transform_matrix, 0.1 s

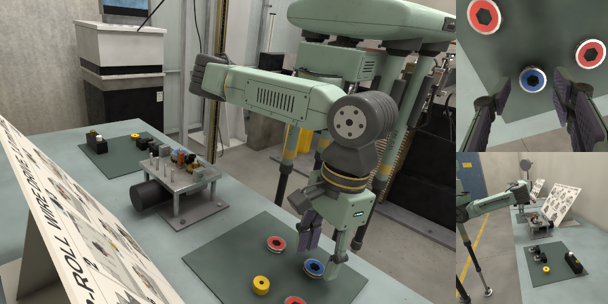R 592 304 44, 0 0 -100, -29 -96 0, 52. Base. Camera 958 459 390, -60 -68 -43, -77 63 9
matrix: 0.958 -0.285 -0.002 0.592 -0.285 -0.958 -0.004 0.304 -0.001 0.004 -1.000 0.044; gripper: 0.052
base: 0.000 0.000 0.000

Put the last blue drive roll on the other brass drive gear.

matrix: 0.954 -0.300 -0.003 0.591 -0.300 -0.954 -0.004 0.303 -0.001 0.005 -1.000 0.030; gripper: 0.044
